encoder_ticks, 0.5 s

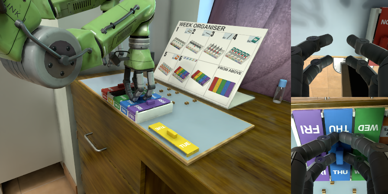R joints -22 -13 44 81 121 146 55, 429 -57 59, 0 -1 -100, 1 100 -1, 0, tips 18 -7 146, 18 7 146, -18 12 146, -18 -12 147. L joints -4 -29 86 50 51 -136 145, 460 171 114, 0 0 -100, 0 -100 0, 19, tips 18 18 147, 18 -18 147, -18 -18 147, -18 18 147. Torso joints 695. Base. Camera 81 -541 309, 57 73 -39, 80 -60 4
1794,1899,2550,2965,3428,3704,2668,0,18,-7,146,18,7,146,-18,12,146,-18,-12,147,2003,1715,3024,2621,2633,498,3700,19,18,18,147,18,-18,147,-18,-18,147,-18,18,147,695,0,0,2048

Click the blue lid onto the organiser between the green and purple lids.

1796,1906,2531,2964,3441,3688,2678,0,18,10,138,18,-17,133,-18,-14,133,-18,15,133,2004,1720,3023,2617,2634,497,3700,20,18,18,147,18,-18,147,-18,-18,147,-18,18,147,694,0,0,2048
